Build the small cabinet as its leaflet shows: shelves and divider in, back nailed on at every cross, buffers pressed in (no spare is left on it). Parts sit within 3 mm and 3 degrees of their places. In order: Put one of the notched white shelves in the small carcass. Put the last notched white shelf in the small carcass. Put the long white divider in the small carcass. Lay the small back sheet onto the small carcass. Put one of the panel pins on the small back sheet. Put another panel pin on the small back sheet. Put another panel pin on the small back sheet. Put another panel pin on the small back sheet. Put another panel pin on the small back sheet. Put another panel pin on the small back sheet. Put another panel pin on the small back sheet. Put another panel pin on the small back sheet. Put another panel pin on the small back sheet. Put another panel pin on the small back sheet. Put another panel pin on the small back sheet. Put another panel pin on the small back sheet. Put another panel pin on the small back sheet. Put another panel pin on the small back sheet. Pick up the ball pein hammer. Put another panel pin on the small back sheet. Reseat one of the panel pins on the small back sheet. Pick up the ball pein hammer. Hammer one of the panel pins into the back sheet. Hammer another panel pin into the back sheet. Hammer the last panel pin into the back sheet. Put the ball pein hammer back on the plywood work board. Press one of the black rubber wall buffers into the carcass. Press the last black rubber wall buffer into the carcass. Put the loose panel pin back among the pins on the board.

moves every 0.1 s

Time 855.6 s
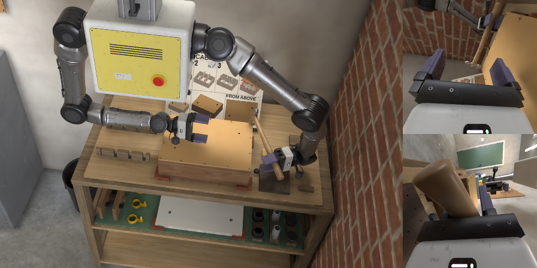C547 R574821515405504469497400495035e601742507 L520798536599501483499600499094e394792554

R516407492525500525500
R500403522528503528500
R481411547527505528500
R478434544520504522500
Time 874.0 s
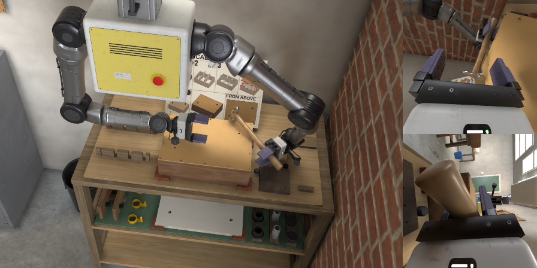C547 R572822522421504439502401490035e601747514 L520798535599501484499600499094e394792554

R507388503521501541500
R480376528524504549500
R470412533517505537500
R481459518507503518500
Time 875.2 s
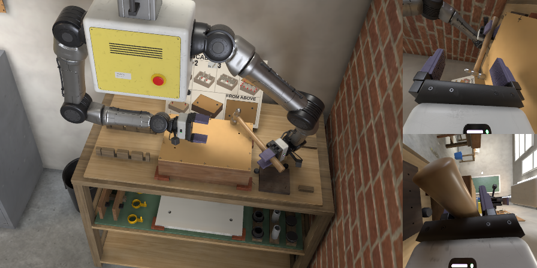C547 R574823521421504439502401490035e600748514 L520798536599501484499600499094e394792554

R507389503520501540500
R483378526523504547500
R471411533517505537500
R481456519508502520500
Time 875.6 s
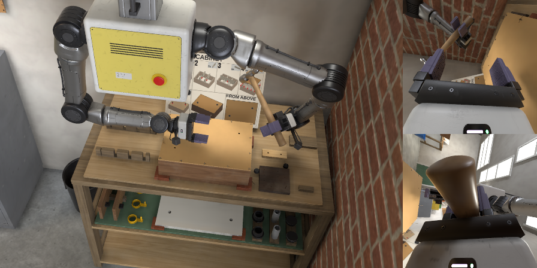C547 R571781527424479439551422463030e613718519 L521798536599501484499600499094e394792554

R495489503502501506500
hold
hold
R500507501501499498500
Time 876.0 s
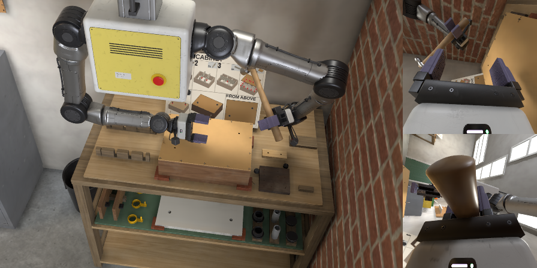C547 R570778528424476440554424463030e613717520 L520798535599501483499600499094e394792554

R503546496493497482500
R505589491485495464500
R506615486479496455500
R508617484480499454500
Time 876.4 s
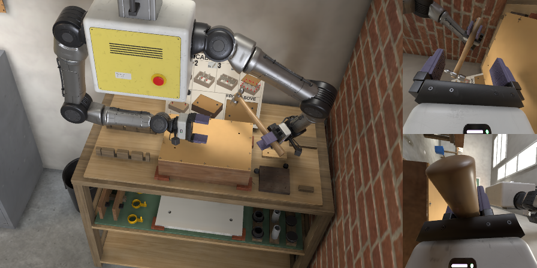C547 R572808525421494438518403486030e605739515 L520798535599501483499600499094e394792554

R514547485496500482500e486527497
R520448486513499519500
R508387502520500540500
R482376527523504547500
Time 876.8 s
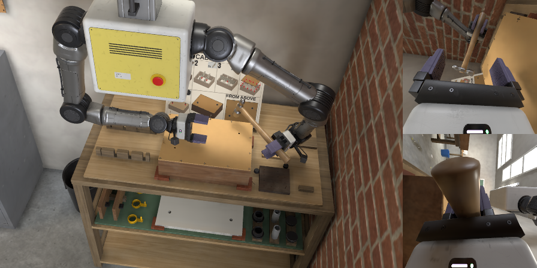C547 R576808520422496438520404481032e608732514 L520798535599501483499600499094e394792554

R469409534518505537500
R480455519508503520500
hold
R500498499
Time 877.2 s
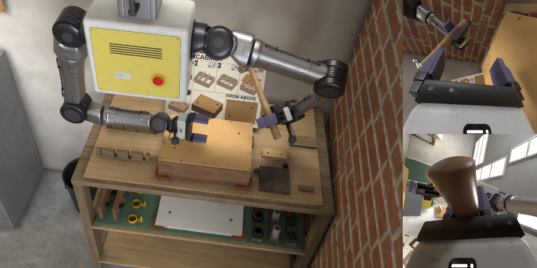C547 R568778529425476439554425462030e613717520 L520798536599501484499600499094e394792554

R500499501
R503529497497498489500
R508575489488495470500
R510609483481496457500
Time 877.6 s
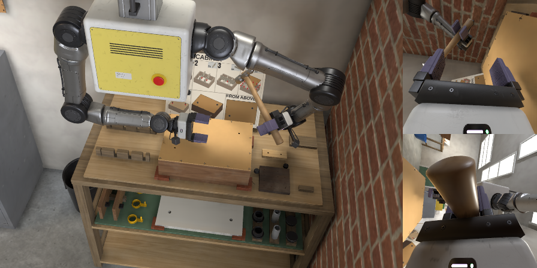C547 R570786529423481439545417469030e610727516 L521798536599501484499600499094e394792554

R509620483480498454500
R512582485488499468500
R517487487507499506500e506487495
R514408495515500532500
